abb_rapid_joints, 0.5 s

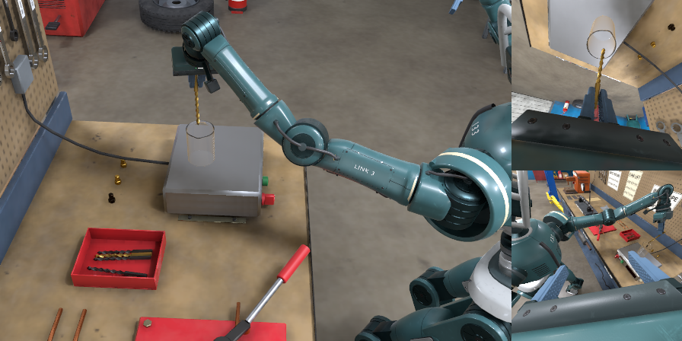R joints 102 37 -46 81 -39 94 -50, 382 -101 474, -24 85 -46, 87 40 28, 110. L joints 97 29 -29 34 -128 102 144, 658 380 306, 45 -25 -86, 53 85 2, 9. Torso joints 372. Camera -228 1051 980, 54 -54 -65, -68 -73 3
T_ROB_R: MoveAbsJ [101.7,37.2,-45.6,80.9,-38.7,93.6,-49.6], vmax, fine, tool0;
T_ROB_R: g_MoveTo 110.0;
T_ROB_L: MoveAbsJ [97.4,28.8,-28.5,33.7,-128.2,101.6,144.1], vmax, fine, tool0;
T_ROB_L: g_MoveTo 8.7;
Set_torso [371.8];

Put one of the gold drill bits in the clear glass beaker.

T_ROB_L: MoveAbsJ [95.6,28.6,-27.9,35.8,-127.6,101.1,147.5], vmax, fine, tool0;
T_ROB_L: g_MoveTo 0.0;
